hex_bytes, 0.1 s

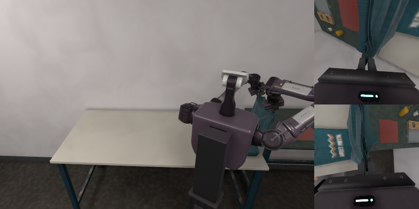R 743 739 1149, 34 88 32, 94 -34 -6, 7. L 754 741 1377, 49 80 34, -86 50 5, 6. Base. Camera 1123, -1 50 87, 100 3 0

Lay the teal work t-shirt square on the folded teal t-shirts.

7DD812880800800800F6782683C85C800800800F45800800800
